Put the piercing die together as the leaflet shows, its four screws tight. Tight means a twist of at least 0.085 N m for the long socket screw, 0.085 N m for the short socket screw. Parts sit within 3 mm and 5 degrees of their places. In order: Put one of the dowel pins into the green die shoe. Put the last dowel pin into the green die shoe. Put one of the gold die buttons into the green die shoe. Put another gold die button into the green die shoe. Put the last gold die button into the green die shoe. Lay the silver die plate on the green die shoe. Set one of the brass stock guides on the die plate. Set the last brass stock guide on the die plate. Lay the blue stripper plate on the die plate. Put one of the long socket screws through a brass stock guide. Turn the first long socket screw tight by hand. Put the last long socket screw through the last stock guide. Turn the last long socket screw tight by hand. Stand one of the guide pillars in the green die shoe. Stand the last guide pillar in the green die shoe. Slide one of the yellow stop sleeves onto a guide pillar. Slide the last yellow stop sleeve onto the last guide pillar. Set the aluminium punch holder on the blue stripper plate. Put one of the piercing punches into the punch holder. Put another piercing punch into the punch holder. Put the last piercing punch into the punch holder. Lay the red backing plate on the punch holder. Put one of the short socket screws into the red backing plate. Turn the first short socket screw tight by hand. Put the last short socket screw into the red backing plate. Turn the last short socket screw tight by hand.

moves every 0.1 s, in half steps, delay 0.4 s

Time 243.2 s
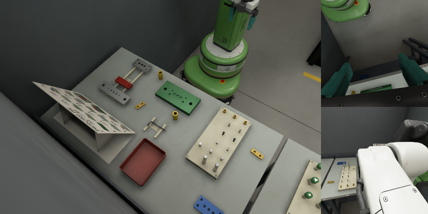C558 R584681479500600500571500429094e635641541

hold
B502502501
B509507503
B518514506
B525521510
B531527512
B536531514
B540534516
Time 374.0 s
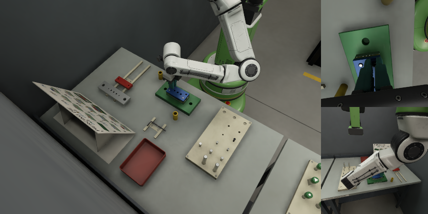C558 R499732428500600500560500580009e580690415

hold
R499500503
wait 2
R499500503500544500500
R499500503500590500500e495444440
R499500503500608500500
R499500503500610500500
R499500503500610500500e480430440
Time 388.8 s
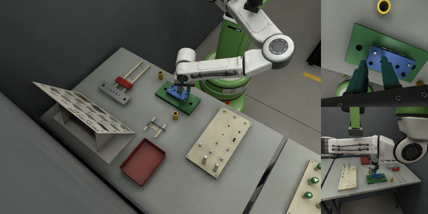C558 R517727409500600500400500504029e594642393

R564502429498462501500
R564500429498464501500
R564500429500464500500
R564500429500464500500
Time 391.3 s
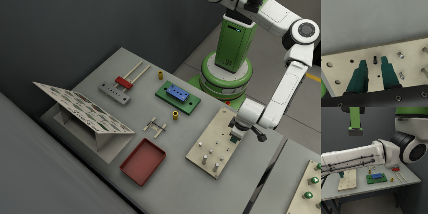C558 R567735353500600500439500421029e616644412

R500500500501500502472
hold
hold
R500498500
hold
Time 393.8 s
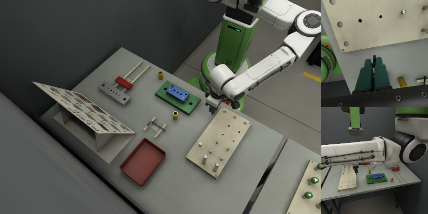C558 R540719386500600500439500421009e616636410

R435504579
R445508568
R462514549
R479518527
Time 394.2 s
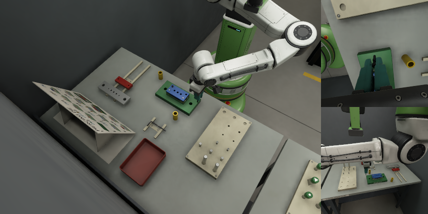C558 R527718402500600500439500421009e609640404

R491512512
hold
hold
hold
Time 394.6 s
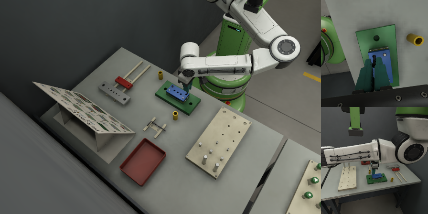C558 R517721414500600500439500421009e597648397

hold
R502502499500502500500
R502506499
R500508500
R500506500
R500506500
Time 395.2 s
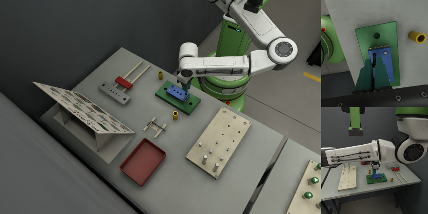C558 R516722415500600500439500421009e595650397

R500506500
R500508500
R500508500
R500508500
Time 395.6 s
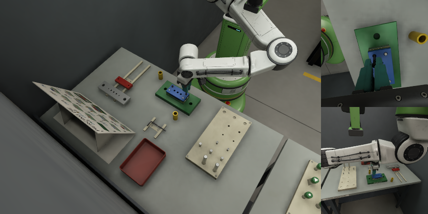C558 R516724415500600500438500422009e596650397

R500508500
R500510500
R501510502
R501510502
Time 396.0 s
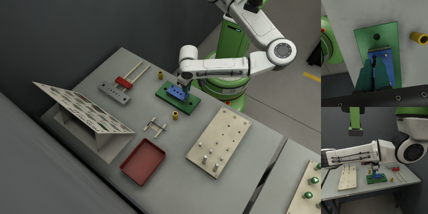C558 R516726415500600500438500422009e595652397

R500508500
R500508500
R500510500
R500510500
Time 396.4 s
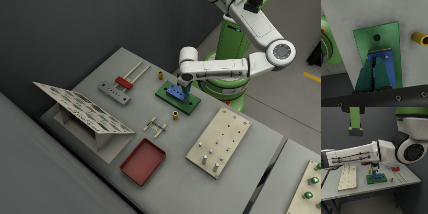C558 R516728415500600500438500421009e595653397

R500510500
R500510500
R500508500
R500508500
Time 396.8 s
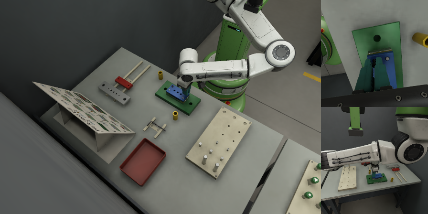C558 R516730415500600500438500421009e595654398

R500508500
hold
hold
R500502500498540501500
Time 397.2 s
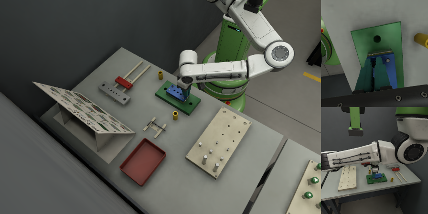C558 R516732415500600500438500421009e595655398

R500502500498582501500
R500502500500600500500
R500502500499600498500
R500502500499600498500
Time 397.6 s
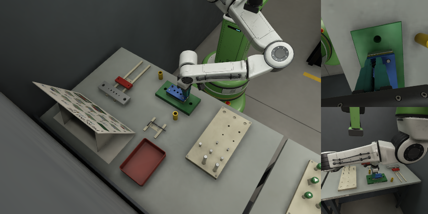C558 R516732415500600500436500424009e595655398

R500502500500600500500e480474486
R500502500500600500500e500500500
R500502500500600500500e500502500
R500502500500600500500e499498498
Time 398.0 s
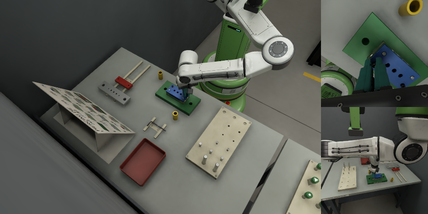C558 R516732415500600500400500494009e588641390

R500502500500600500500e501504502
R500502500500600500500e500500500
R500502500500594500510e502498499
R500502500500560500507
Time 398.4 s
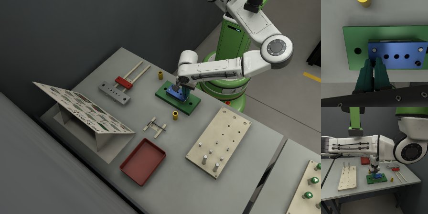C558 R516732415500600500422500563009e587640390

hold
hold
R498500501500492500500
R498498501500456500500e521532515
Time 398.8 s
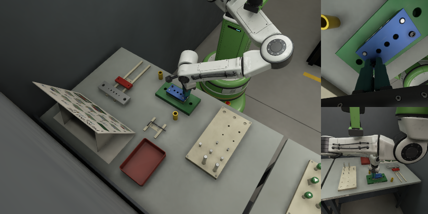C558 R516732415500600500471500596009e587640390

R500498500500416500500
R500498500500396500500
R500500500500392500500
R500500500500392500500
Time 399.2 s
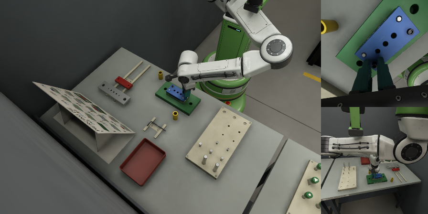C558 R516733415500600500469500595016e587640389

R500500500500392500500e524566544
R500498500500392500500
R501498502500392500500
R498500501499392498500e508570549
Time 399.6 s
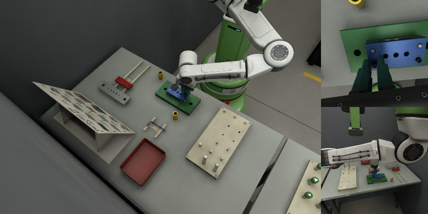C558 R516733415500600500412500547016e594652396

R498500501499392498500
R500498500499392498500
R502498499500392500500
R500500500500392500500e497542537
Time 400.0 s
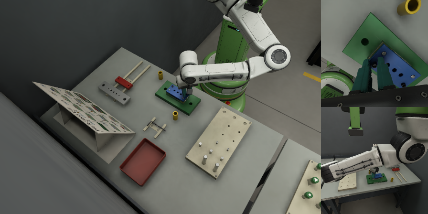C558 R516732415500600500408500460016e599669409

R500500500499392498500e497516514
R500500500499392498500e499500498
R499500503500392500500e501494495
R499498503500392500500e501494495
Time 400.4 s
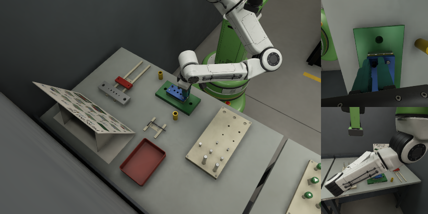C558 R516732415499600501457500410016e599680417

R500498500500392500500e500502500
R500498500500392500500e500502500
R500498500500392500500e501498497
R500498500500392500500e500502504
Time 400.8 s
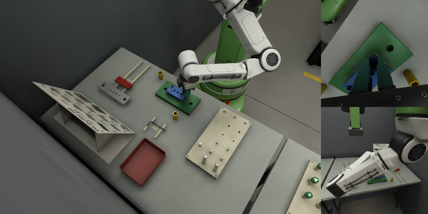C558 R516732415500600500535500406016e599682419

R500500500500390500500e500506504
R500500500500390500500e500500500
R500498500500392500500e501494495
R500498500500392500500e501500502
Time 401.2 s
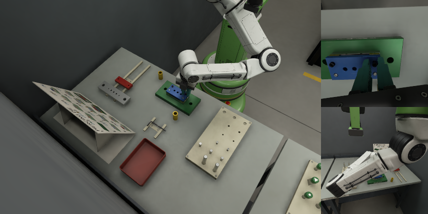C558 R516732415500600500592500460016e599681419

R501500502500392500500e500504504
R500500500500392500500e501502502
R500498500500398500484e499516514
R498498501500434500500
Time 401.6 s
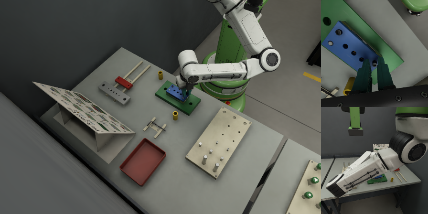C558 R516732415500600500592500538016e598681419

R498500501498474501500
R500500500498494501500
hold
hold
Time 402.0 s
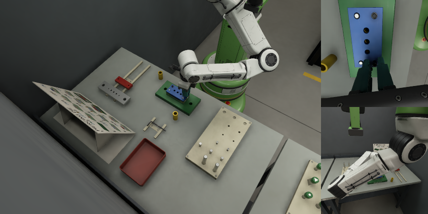C558 R516732415500600500541500591016e598683420

hold
hold
hold
R500500500500546500500
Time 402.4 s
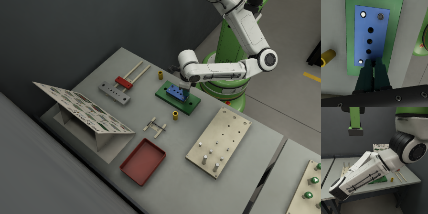C558 R516732415500600500536500593009e598685422

R500500500500590500500
R500500500500608500500e504430437
R500500500500608500500
R500500500500608500500
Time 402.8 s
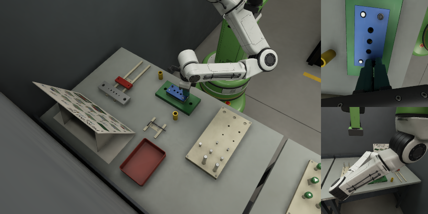C558 R516732415500600500539500592008e598685422

R500500500499608498500e488430444
R499500498499608498500
R499500498500608500500
R499500498500608500500
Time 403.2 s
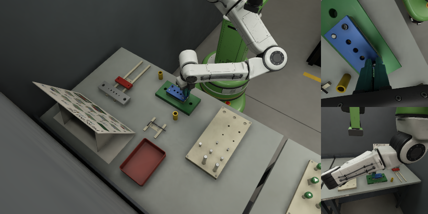C558 R516732415499600500593500537008e599672411

R499500498500608500500e473434458
R499500498498608501500
R499500498498608501500
R497500499498610501500
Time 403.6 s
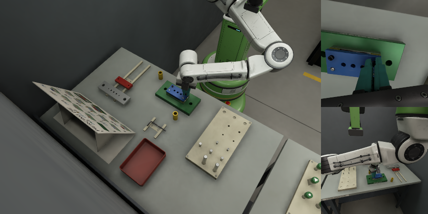C558 R516732415500600500591500458008e596658400

R497500499500610500500e483470483
R497500499500608500500e495496496
R498500501498608501500e504506502
R498500501498608501500e503502501
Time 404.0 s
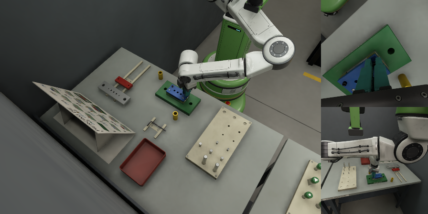C558 R516732415500600500533500405008e590644392

R498500501500608500500e502500499
R498500501500608500500e503504501
R498500501500608500500e507508503
R498500501500610500500e503502501
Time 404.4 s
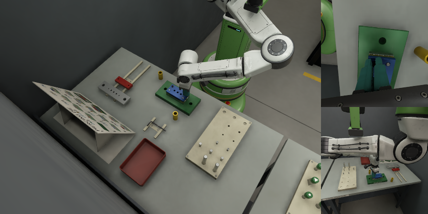C558 R516732415500600500445500416008e588640390

R498500501501610502500e503498501
R498500501501608502500e504502502
R498500501500608500500e501506502
R500500500500608500500e498502501
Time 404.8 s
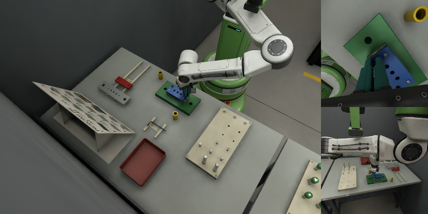C558 R516732415500600499402500482008e588641390

R500500500500608500500e500500500
R500500500500608500500e504504502
R500500500500602500510e501502502
R500500500500564500508e498502501
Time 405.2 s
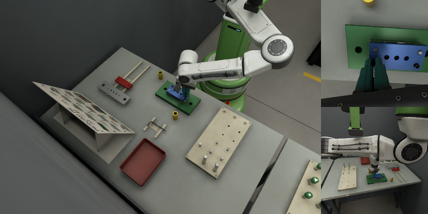C558 R516732415500600500413500550008e588641390

R500500500500524500500
hold
hold
hold
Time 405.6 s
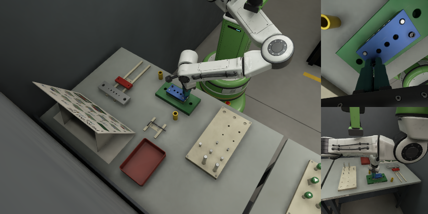C558 R516732415500600500470500595008e588641390

R500500500500492500500
R500500500500456500500
R501500502500416500500
R501500502500396500500
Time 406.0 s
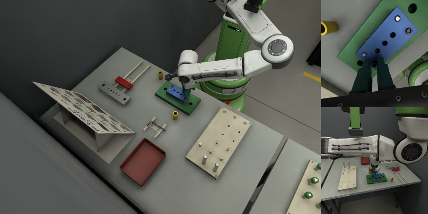C558 R516732415500600500475500597016e588641390

R500498500500392500500e531568540
R500498500500390500500
R498500501500392500500
R498500501500392500500
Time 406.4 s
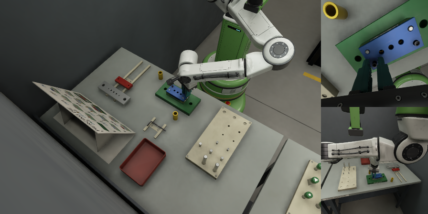C558 R516732415500600500438500578016e591646393

R500500500500392500500e514568550
R501500502499392498500
R500500500499392498500
R500500500500392500500
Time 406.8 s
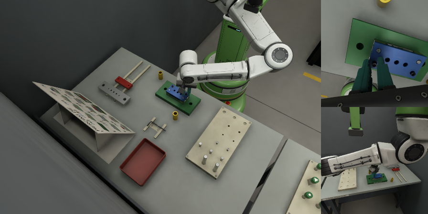C558 R516732415500600500400500509016e597660401

R500500500500392500500e499552545
R500500500499392498500e494534529
R500500500499392498500e497514511
R500500500500392500500e499500498
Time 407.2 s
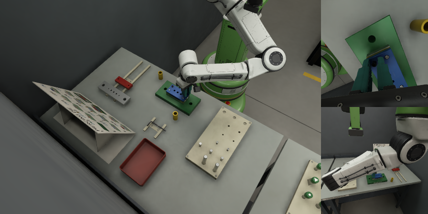C558 R516732415500600500432500427016e599677415

R500498500500392500500e500494493
R500498500500392500500e499498498
R500500500500392500500e499502503
R501500502500392500500e500500500
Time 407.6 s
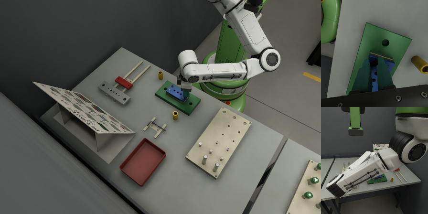C558 R516732415500600500495500400016e599682419

R499500503500392500500e501498497
R498498501500392500500e500502500
R500498500500392500500e501502502
R500500500500392500500e503498498
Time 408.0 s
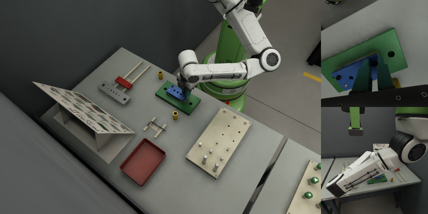C558 R516732415500600500569500427016e599681419

R500500500500392500500e502504503
R500500500500390500500e500504504
R500498500500390500500e503500501
R500498500500392500500e501502502
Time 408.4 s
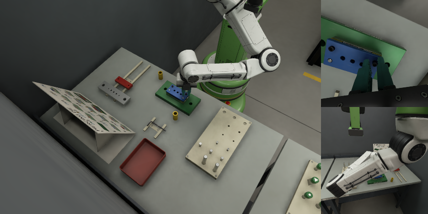C558 R516732415500600500600500509016e598681418

R500500500500400500484e497524523
R498500501500434500500
R500500500500472500500
hold
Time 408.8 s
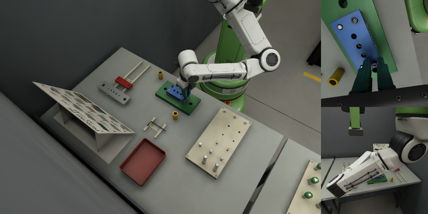C558 R516732415500600500570500572016e598682419

hold
hold
hold
hold
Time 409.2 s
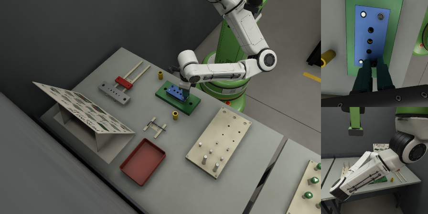C558 R516732415500600500536500593011e597686423

hold
R500500500498546501500
R500500500498590501500e510442447
R500500500500608500500
R500500500500608500500
R500498500500608500500
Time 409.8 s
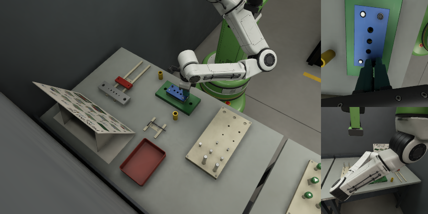C558 R516732415500600500548500588009e598684421

R500498500500608500500e489428443
R500498500500608500500
R500500500500608500500
R500498500500610500500
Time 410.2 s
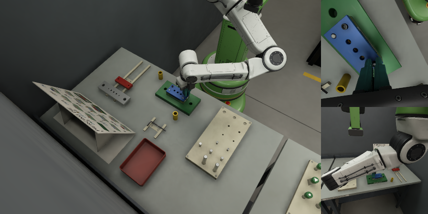C558 R516732415500600500593500537008e599673412

R500498500500604500500e473434458
R500498500498578501500
R500498500498552501500
R500498500500538500500
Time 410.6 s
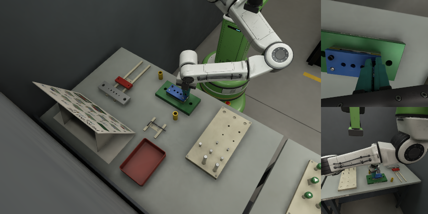C558 R516732415500600500591500458008e597659401

R500498500500536500500
R500498500500536500500
R498498501500540500500
R500498500500566500500
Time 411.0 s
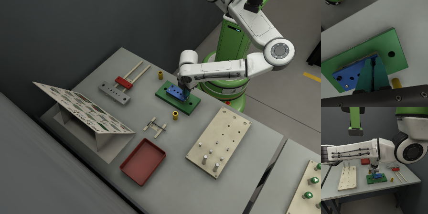C558 R516732415500600500557500418008e593648394

R500498500500592500500e484478489
R500498500500604500500e492490495
R500498500498608501500e496494498
R498498501498610501500e496496498
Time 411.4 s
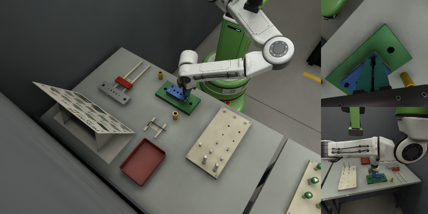C558 R516732415500600500529500404008e590644392

R498498501500610500500e500502500
R498498501500608500500e501504502
R500498500500608500500e500498500
R500498500500608500500e499496498
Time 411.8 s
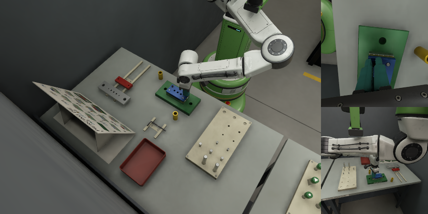C558 R516732415500600500454500411008e588640390

R500498500500608500500e505502501
R498498501500610500500e505504501
R498498501500610500500e502498499
R500498500500608500500e502496499
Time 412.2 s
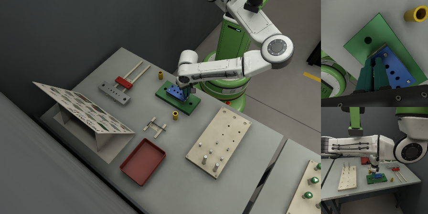C558 R516732415500600500404500472008e588640390

R500498500500604500500e504504502
R500498500500578500500e500500500
R500498500500552500500
R500498500500540500500e500498500
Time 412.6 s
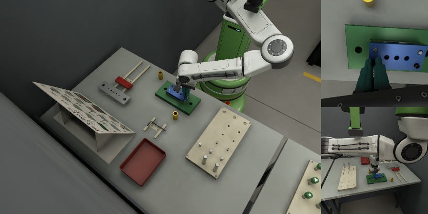C558 R516732415500600500413500550008e588641390

R500498500500536500500e509512507
R500498500500534500500
R500498500500532500510
R500498500500522500508
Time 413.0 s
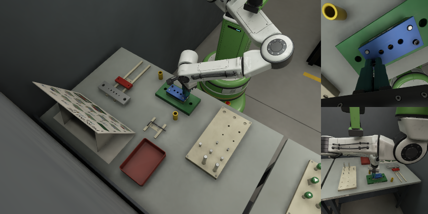C558 R516732415500600500454500589008e588640390

hold
hold
hold
hold
